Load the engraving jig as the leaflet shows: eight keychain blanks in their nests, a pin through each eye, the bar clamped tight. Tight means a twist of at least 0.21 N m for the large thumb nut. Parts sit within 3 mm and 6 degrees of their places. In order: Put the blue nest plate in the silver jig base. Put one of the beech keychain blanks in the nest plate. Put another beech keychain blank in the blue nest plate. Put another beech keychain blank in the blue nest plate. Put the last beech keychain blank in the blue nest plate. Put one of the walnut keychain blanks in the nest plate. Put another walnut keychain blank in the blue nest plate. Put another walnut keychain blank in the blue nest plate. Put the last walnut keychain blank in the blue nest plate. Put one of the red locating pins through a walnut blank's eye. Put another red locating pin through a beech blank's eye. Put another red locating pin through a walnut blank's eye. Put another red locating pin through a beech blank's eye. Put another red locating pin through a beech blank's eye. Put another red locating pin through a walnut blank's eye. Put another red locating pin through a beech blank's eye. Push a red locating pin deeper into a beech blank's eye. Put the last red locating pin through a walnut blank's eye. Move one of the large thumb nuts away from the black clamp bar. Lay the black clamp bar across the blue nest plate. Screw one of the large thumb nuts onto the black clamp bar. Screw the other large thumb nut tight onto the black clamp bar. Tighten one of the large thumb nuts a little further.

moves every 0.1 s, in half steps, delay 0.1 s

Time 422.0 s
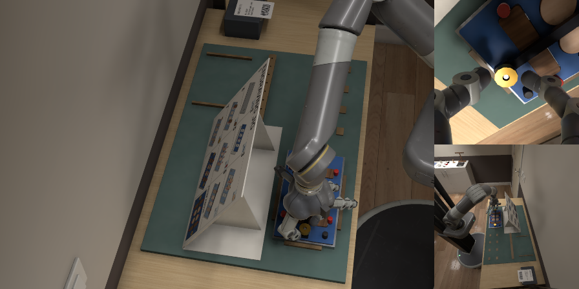C552 R533855465506600507575491566035t500469676i530625657m500527678r470625657e565734541

hold
hold
R500498500500506500500t500504500m500496500
R500500500500514500500
R500500500500540500500t500504500m500496500
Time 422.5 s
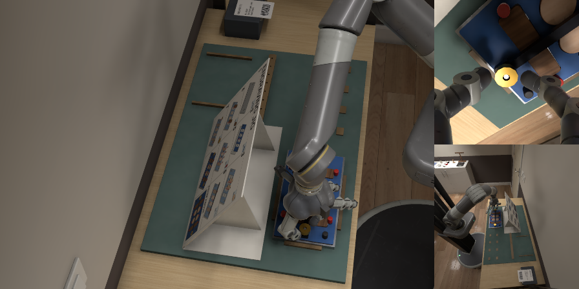C552 R533855465506600507577491563031t500471676i530625657m500526678r470625657e565734541

R502500499500568500500t500504500m500496500
R502500499500588500500t500504500m500496500e523472472
R501500502500598500500t500504500m500496500
R500498500500602500500t500501500m500499500
R501500502500604500500t500503499i500498502m500495498r500499501
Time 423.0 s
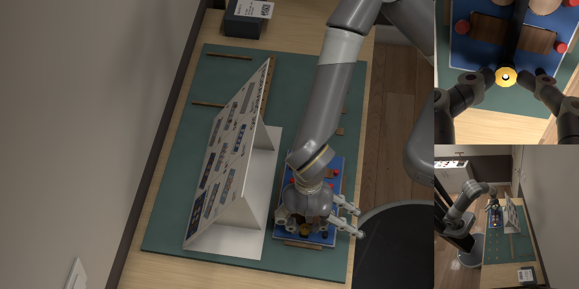C552 R533855465509600502600491503024t500475676i530625657m500522678r470625657e569729536

R501500502500602500500t500506498i500493506m500490497r500495504
R500498500500602500500t500508497m500488496r500491507
R500500500500602500500i500492506r500492506
R500500500500602500500t500509497i500492506m500488496r500492506
R502498499500602500500i500492506r500492505
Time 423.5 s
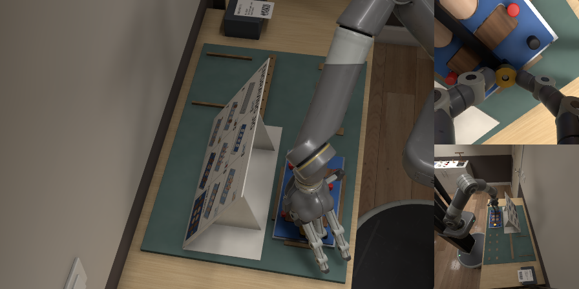C552 R533855467506600493547491412022t500475676i530616664m500520678r470616664e574723529

R503498501500602500500i500492505r500492505
R503498501500602500500i500492505r500492505
R503498501500602500500i500492505r500492505
R503498501500602500500i500492505r500492505
R502498499500602500500r500491504
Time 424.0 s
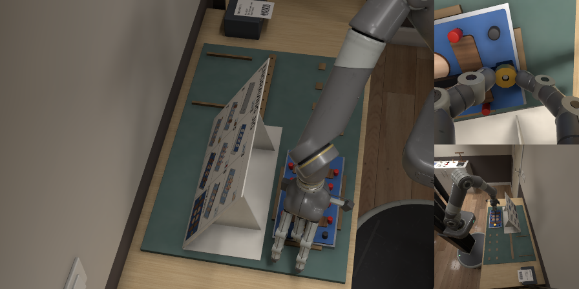C552 R534855467497600491452491413021t500475676i530604672m500520678r470604672e581718520

R502498499500596500500
R502498499500576500500r500495502
R502498499500550500500
R501498497500522500500
hold
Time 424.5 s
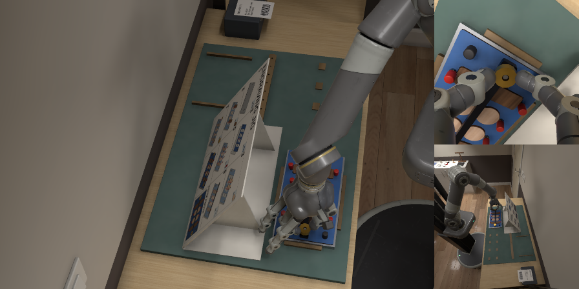C552 R535855466492600495406491466021t500475676i530600675m500520678r470595676e585716514

hold
R500500500500500500500
hold
hold
hold
R500500500500500500500
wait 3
R502498499500496500500t500507498m500491497
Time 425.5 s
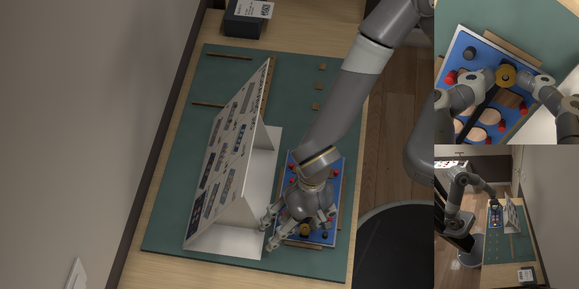C552 R535855467492600495406491467021t500475676i530600675m500520678r470595676e585716513

R501498497500486500500t500503499m500496499
R501498497500458500500t500499500m500501500
R502498499500430500500t500498500m500502500
R501500502500412500500t500497500m500504500
R501500502500400500500t500496500m500504500
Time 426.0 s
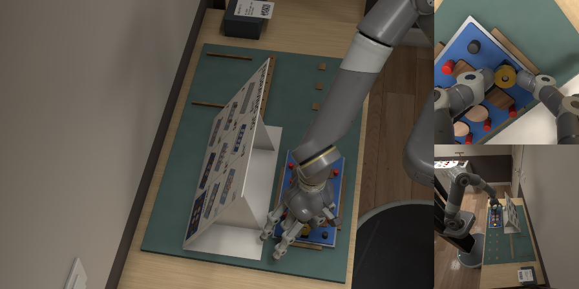C552 R535855466494600493421491439024t500474676i530600675m500522678r470595676e584717516

R500500500500396500500t500495500i500511493m500506500r500514493
R499500498500398500500t500498500i500518488m500504500r500517491
R500500500500398500500i500519487r500517490
R500500500500398500500i500514489r500516489
R501500502500398500500i500508493r500513490
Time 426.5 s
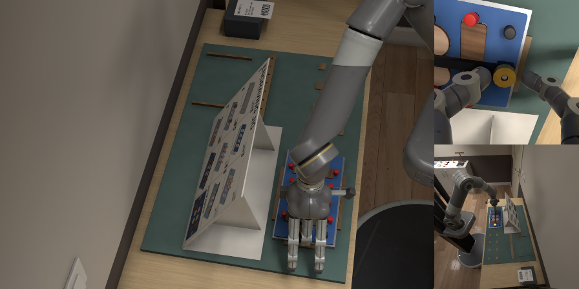C552 R534855467502600491508491401035t500469676i530615665m500528678r470610668e578720524

R500500500500398500500i500505496r500509493
R500500500500398500500
R500500500500398500500i500501499r500502498
R500500500500398500500
R501500502500398500500i500501499r500501499
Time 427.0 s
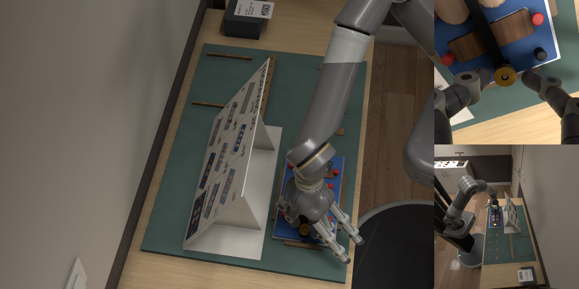C552 R533855466509600497588491453035t500470676i530624657m500528678r470624658e572725532

R501500502500398500500i500504496
R500502500501398502500e477526524
R500502500501406502500e470536535
R498500501502426499500i500503498
R499500503500452500500
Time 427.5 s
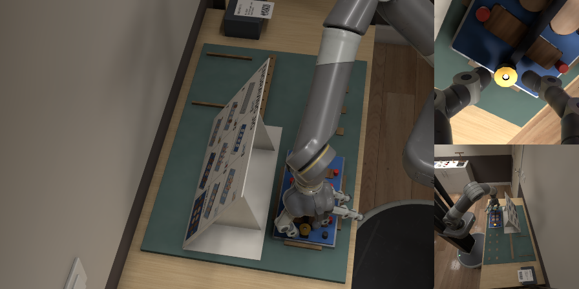C552 R533855465507600506588491547035t500470676i530622659m500528678r470625657e566732540

R502500499500478500500
R502500499500494500500
hold
hold
R500500500500506500500t500505500m500495500
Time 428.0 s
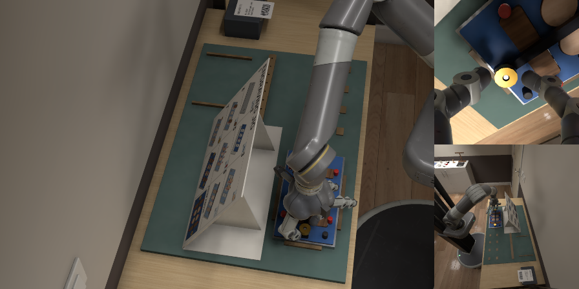C552 R533855465506600507575491566035t500470676i530625657m500528678r470625657e565734541

R500500500500514500500
R500500500500540500500t500505500m500495500
R500498500500568500500t500505500m500495500
R500498500500586500500t500505500m500495500e520476476
R500500500500594500500t500501500m500499500
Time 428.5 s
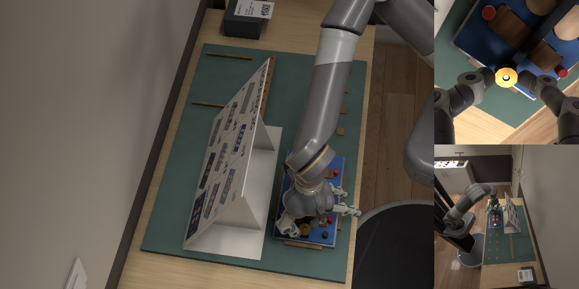C552 R533855465508600505591491540024t500475676i530625657m500522678r470625657e566732539

R501500502500600500500t500503499i500499501m500495498r500498501
R501500502500602500500t500506497i500494505m500490496r500495505
R501500502500602500500t500509497i500493506m500487495r500493506
R500498500500602500500i500492506r500492506
R500498500500602500500i500492506r500492506
